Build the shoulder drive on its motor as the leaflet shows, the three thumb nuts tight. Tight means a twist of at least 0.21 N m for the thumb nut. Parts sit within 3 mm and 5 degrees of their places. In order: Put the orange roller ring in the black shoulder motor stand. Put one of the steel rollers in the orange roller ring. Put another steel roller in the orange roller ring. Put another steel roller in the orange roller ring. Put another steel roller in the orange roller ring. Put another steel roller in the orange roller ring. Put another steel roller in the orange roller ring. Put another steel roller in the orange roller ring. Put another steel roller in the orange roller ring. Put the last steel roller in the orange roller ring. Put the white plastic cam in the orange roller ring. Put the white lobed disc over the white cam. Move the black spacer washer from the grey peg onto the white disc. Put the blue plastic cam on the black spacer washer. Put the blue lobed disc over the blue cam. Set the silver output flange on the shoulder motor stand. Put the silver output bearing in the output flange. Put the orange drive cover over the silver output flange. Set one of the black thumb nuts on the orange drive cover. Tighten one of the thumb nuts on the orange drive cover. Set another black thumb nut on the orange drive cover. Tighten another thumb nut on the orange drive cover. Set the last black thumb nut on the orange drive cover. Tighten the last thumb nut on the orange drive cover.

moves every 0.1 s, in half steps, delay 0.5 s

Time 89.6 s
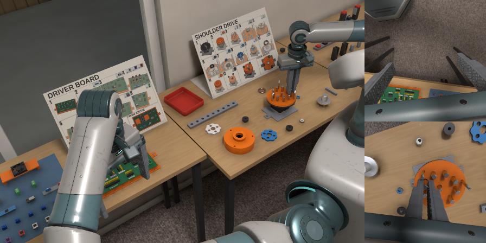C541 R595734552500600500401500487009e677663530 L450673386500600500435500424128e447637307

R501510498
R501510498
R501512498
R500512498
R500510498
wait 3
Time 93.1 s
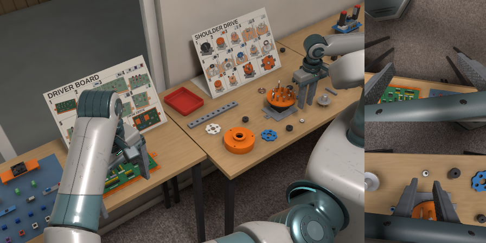C541 R604743532501600500410501457032e688668522 L450673386500600500435500424128e447637307

hold
hold
R501510498500492500500
R500522500500486500500
R500528500500486500500
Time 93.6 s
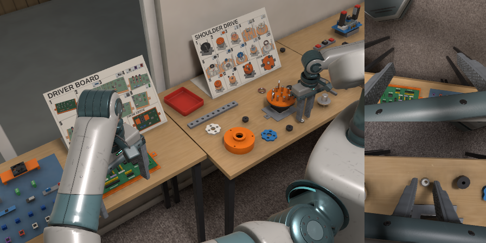C541 R605754532500600500410500457032e687668523 L450673386500600500435500424128e447637307

R500526500
hold
R501508498500498500500
hold
hold
hold
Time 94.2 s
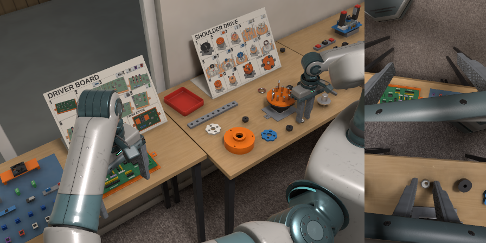C541 R605757532500600500412500452032e686668524 L450673386500600500435500424128e447637307

R501498498500500500468
hold
hold
hold
R500498500
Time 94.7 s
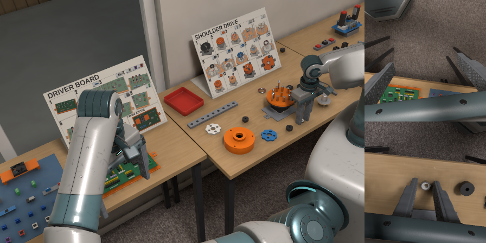C541 R605759532500600500413500451032e686668524 L450673386500600500435500424128e447637307

hold
hold
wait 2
R501476498
R501450498
R500408498
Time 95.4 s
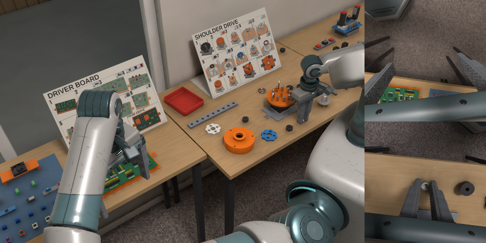C541 R605759532500600500413500451019e686668524 L450673386500600500435500424128e447637307

R499376502500504500500
R489354513500520500500
R476352527500538500500
R459374543500552500500
R448408556500560498500
R432446575500566498500e422464552 Le499502502
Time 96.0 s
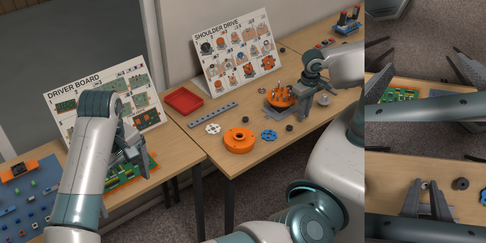C541 R604748532500600500413500451019e688668522 L450673386500600500435500424128e447637307

R422476585500566500500
R428506582502558500500
R443528568502546501500
R467546539
R486548518502512501500
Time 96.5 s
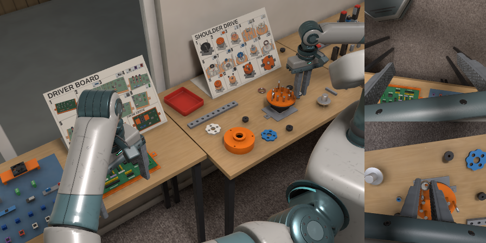C541 R597726541500600499402500481019e680664528 L450673386500600500435500424128e447637307

R495536505
hold
hold
hold
R501500498
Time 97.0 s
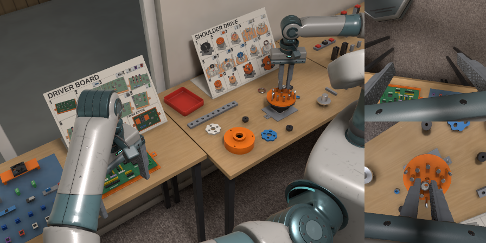C541 R587731553501600499400501509019e669660534 L450673386500600500435500424128e447637307

hold
hold
hold
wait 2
R501502498
R501506498
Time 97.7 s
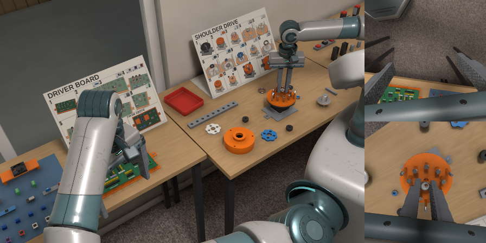C541 R586734553500600500400500509019e669661535 L450673386500600500435500424128e447637307

R501510498
R500512498
R500514498
R501514498
R501514498
R501512498
R501512498
R501512498
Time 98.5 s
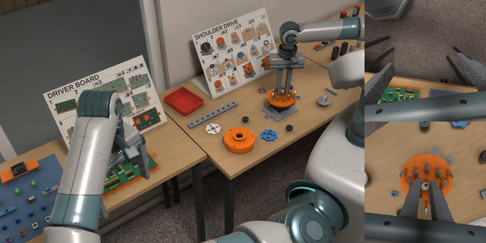C541 R586735553500600500400500509019e669661535 L450673386500600500435500424128e447637307

R501512498
hold
hold
hold
R501500498500500500510
